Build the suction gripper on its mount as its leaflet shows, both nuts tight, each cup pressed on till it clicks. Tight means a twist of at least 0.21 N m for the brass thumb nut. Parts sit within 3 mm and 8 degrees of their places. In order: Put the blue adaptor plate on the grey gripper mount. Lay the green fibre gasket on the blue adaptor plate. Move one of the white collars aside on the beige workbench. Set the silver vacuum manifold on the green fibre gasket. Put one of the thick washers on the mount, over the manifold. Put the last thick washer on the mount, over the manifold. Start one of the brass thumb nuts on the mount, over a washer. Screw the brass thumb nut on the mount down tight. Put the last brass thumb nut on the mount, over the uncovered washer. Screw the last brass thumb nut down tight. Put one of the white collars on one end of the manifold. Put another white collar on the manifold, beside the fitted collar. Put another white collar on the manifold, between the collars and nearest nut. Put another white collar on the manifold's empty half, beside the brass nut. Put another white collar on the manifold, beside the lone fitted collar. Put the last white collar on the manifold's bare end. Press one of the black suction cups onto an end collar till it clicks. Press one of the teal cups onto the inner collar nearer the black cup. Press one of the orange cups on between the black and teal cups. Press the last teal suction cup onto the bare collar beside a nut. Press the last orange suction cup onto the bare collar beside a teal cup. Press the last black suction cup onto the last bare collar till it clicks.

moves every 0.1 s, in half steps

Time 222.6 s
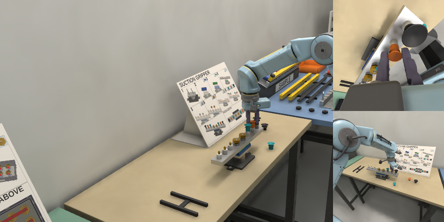C520 R577649614501600500599499516022e628565560

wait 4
R497500503
R497502503
hold
hold
R498500501
hold
hold
hold
R500500500
hold
hold
hold
R500500500500500500514
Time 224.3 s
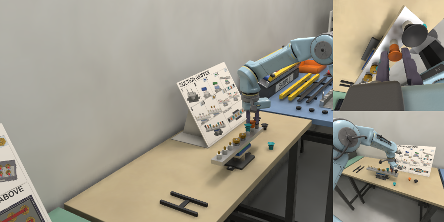C520 R577649614501600500599499516022e629565560

R500500500500500500509
hold
hold
hold
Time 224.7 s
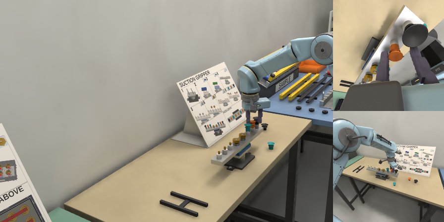C520 R577649614501600500599499516037e629565560

hold
hold
hold
R500500500
R497502500
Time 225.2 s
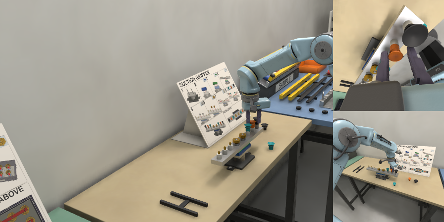C520 R577649614501600500599499516032e629565560

R494498500500498500507
R497484500
R504472499501494502500
R520476499505484503500
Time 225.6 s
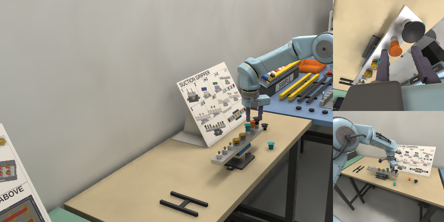C520 R577646614500600501598500521039e629564559

R533488499508476504500
R541490499510470502500
R543492498511466504500
R544500497511466504500
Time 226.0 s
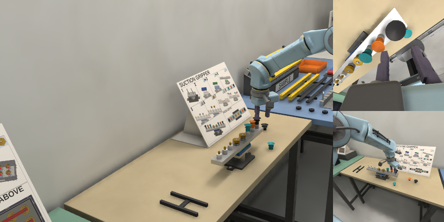C520 R585644614497600507592500540039e637558556

R546512495509466505500
R542540494508468506500
R539566496508472506500
R524580498505482503500
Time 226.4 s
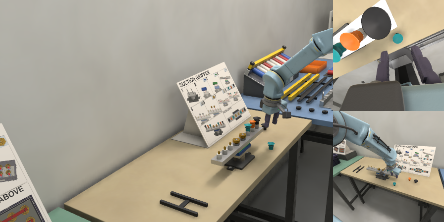C520 R595655613490599513578500562039e644555557

R513578500504492502500
R506560500501498502500
R503542500
R501522502
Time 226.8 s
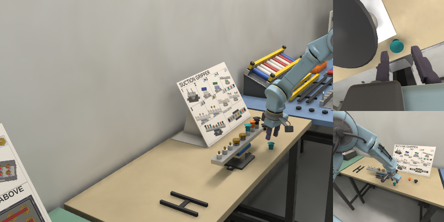C520 R596667613489598513577500564039e642559562

hold
hold
hold
R499510498
R500520497
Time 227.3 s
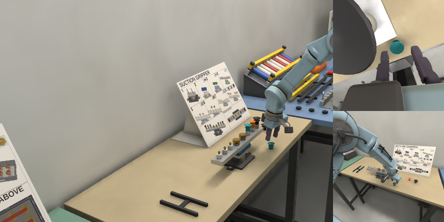C520 R596667613489598513577500564039e641560563

R500524497
R500522500
R499522498
R499520498500500500492
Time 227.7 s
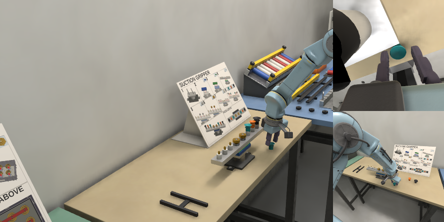C520 R596673612489598513577500564039e639562565

R503512500
R505504503
hold
R501500502
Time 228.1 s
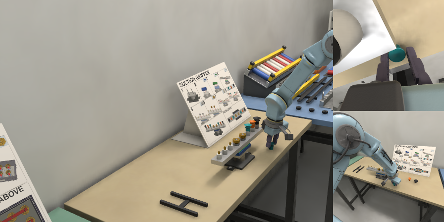C520 R597674613489598513577500563031e639563565

R500500500500500500469
R500500500
hold
hold
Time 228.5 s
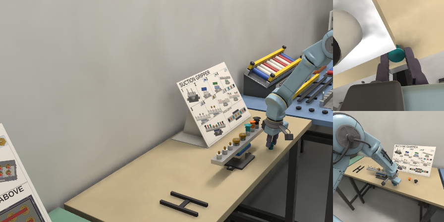C520 R597674613489598513577500563027e639563566

hold
hold
R500484500
R500464500
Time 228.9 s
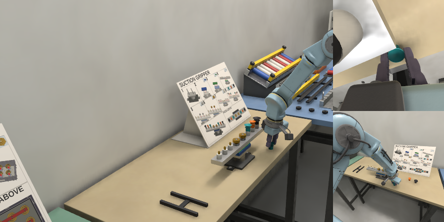C520 R597673613489598513577500564026e640563565

R500440500
R495426497
R473424481
R452434462
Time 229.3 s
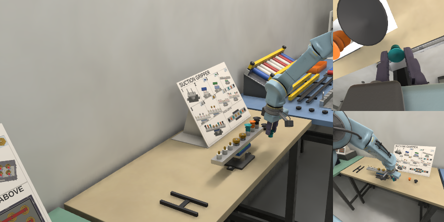C520 R596660612489598514577500563026e643556558

R436448449
R429460440
R423472436
R423476436
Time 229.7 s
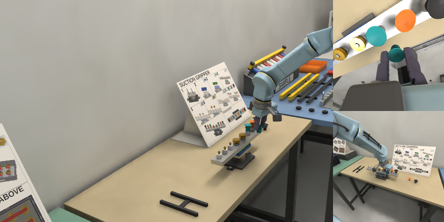C520 R581649600489598513577500563026e638553548

R426478440
R424476441500498500500
R425476438e471506478
R426476437
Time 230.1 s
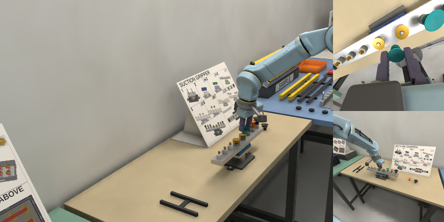C520 R565644587489598513577500564026e631554542

R431480440
R442488449
R460504468
R480518485
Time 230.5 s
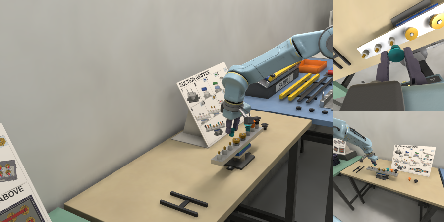C520 R550641574489599513577500564026e624556538

R492514496
R499506498
hold
hold
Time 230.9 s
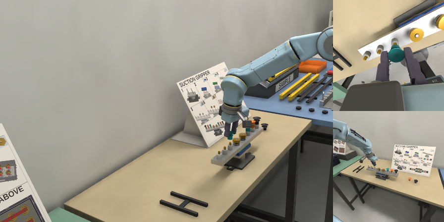C520 R549643574489598513577500564026e623557538

R500500500
R500504500
R502508499
R502510499
R500510500
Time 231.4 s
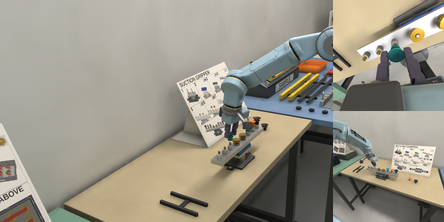C520 R550645573489598513577500564026e623557539

R500512500
R500512500
R500510500
R500508500
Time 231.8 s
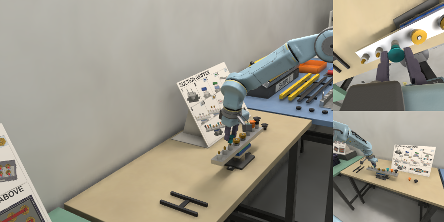C520 R550647573489598513577500564026e622558539

R500510500
R498512501
R498510501
R498510501
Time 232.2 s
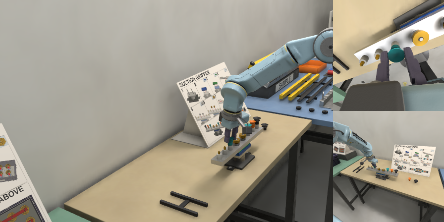C520 R550649573489599513577500564026e621559539

R498512501
R500516500
R498500501500500500500
R498500501
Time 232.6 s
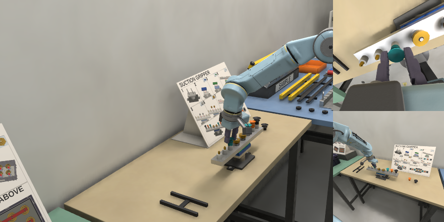C520 R550649573489598513577500564026e621559539

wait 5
R500502500
hold
hold
R500502500500500500515
R500502500500500500510
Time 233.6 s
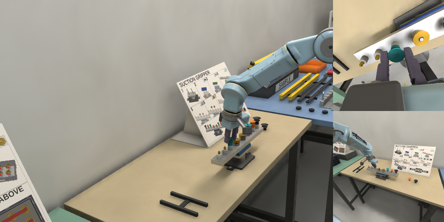C520 R550649573489598513577500564028e621559539

hold
hold
R498502501
R496502498
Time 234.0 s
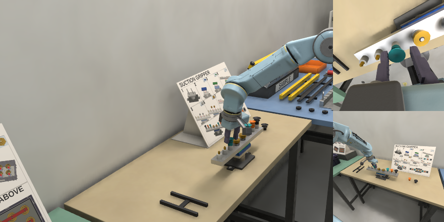C520 R549649573489598514577500564036e621559539

R496492498
R499472498
R507462512500494500500
R522466536499486498500
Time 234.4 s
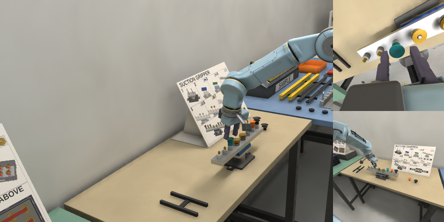C520 R549645574489598513576500565036e622558539

R539474562497478497500
R550486581496470495500
R554498593496464495503
R554502596496464495503
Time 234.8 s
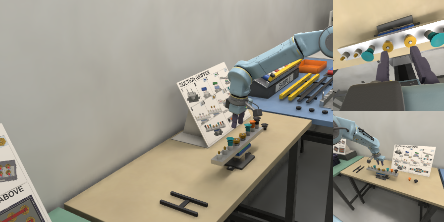C520 R559641590489599509560499580039e629558548

R554500596496464495495
R556502594496462495500
R554502593498464494500
R553502591498464494500
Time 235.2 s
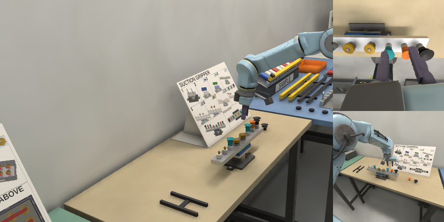C520 R570641609491600504539500592034e635562562

R552502590498464494500
R552504593500464494500
R553512591500464494500
R553522588499466493500
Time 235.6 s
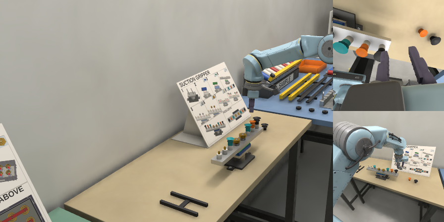C520 R582642629495600501512500599034e639570574

R551536585500468494500
R544554581502470496500
R531570562500476497500
R518582537500486497500
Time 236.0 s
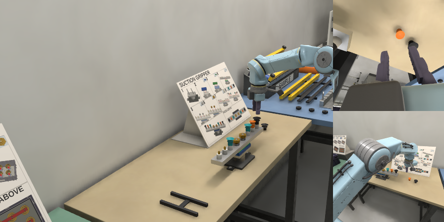C520 R593654648499600500487500599034e641583585

R510576521502492499500
R502556509
R500534503
hold
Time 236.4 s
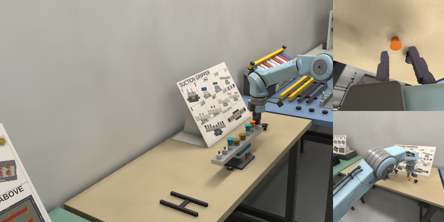C520 R594667651500600500483500599034e640590589

hold
hold
hold
R500512500
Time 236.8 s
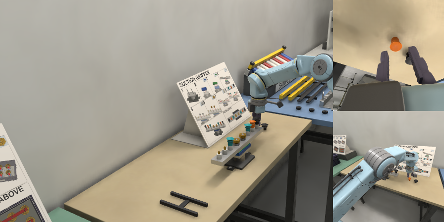C520 R594667651500600500483499599034e640590589

R502522499
R502526499
R502524499e503512510
R501524502
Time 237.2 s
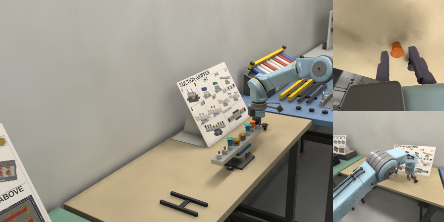C520 R594672651500600500483500599034e640592590

R503520503500500500493
R501512504
R500504506
hold
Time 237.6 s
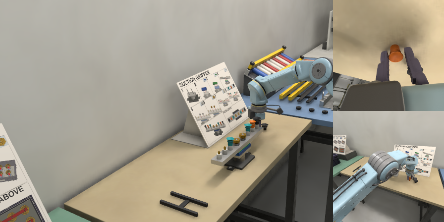C520 R594675652500600500483500599027e640594592

hold
R500500500500500500473
hold
hold
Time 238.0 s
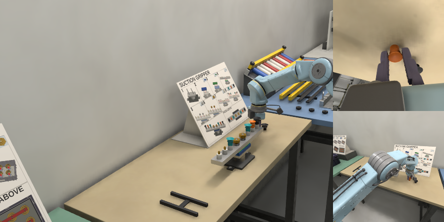C520 R594675652500600500483500599023e640594592

hold
hold
hold
R500482500
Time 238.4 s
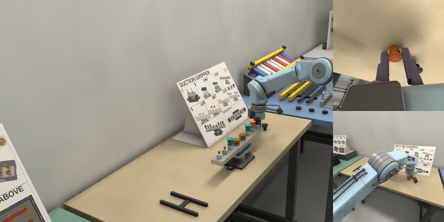C520 R594675652500600500483500599022e640594592

R500462497
R500438497
R499424496
R495412488
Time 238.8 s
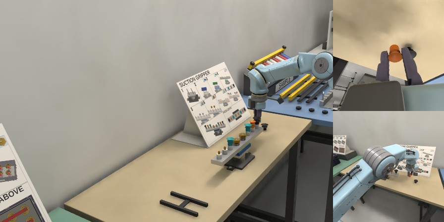C520 R594663651500600500483500599022e641588589

R489412475
R476428452
R461444431
R454460421
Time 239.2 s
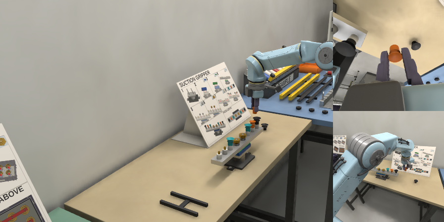C520 R588645639500600501483499599022e640577580

R455472418
R454480414
R453484409
R451490408
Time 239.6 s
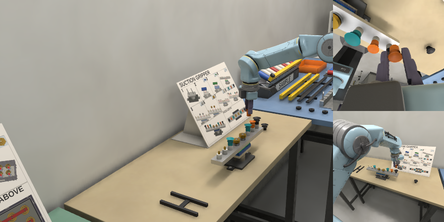C520 R578641620500600501483499599022e637568570

R452492412e488476463
R450494412
R450492412
R450494409
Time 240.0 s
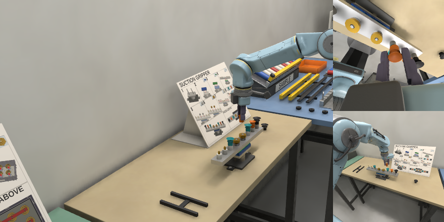C520 R568640603500600500483500599022e633563561

R454494411
R454492414
R448488410
R451490411
